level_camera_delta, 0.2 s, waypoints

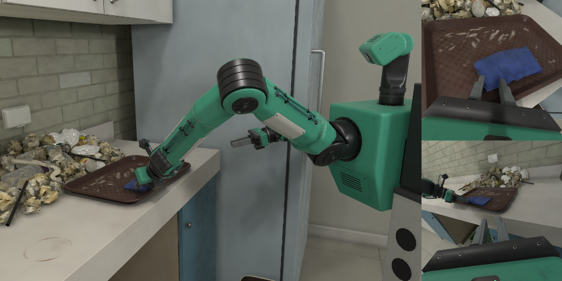R 93 377 1382, -96 23 -16, -16 0 99, 20. L -224 457 1149, -46 64 62, 80 0 59, 32. Camera 481, 0 25 97, 100 0 0

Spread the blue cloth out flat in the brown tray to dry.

R500500500 L500501500500500500501
